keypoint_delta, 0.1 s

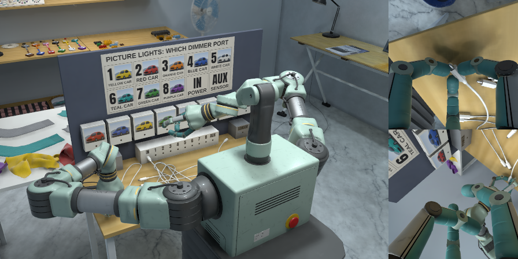R -90 652 1255, -86 45 23, -5 38 -92, 33, tips 0 29 102, 20 11 146, -20 11 146. L -289 912 1089, 1 100 0, -66 0 75, 12, tips 0 15 132, 11 -7 131, -11 -7 131. Base. Camera 924, 0 47 88, 100 0 0

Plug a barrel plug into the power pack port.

R500500500500502496501498504t500500500i500500500m500500500 L499489501508501490492501508t500498498i499503499m501502499
